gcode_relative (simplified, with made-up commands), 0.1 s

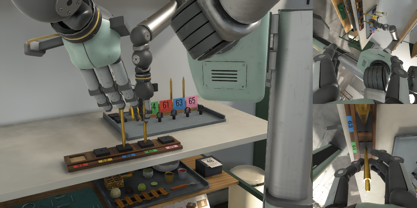R 392 -257 138, 0 0 -100, 67 -74 0, 7, tips 0 -9 145, 23 22 147, 0 15 145, -23 22 147. L 205 366 450, 11 -88 -47, 24 -44 87, 126, tips 0 76 145, 23 -74 147, 0 -74 147, -23 -74 147. Base. Camera -36 872 527, 31 -91 -27, -95 -31 -3

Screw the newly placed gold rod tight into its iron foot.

T1 G91 G1 X0.2 Y-0.5 Z-0.1 A-0.1 B-0.5 C-11.4 S0.0
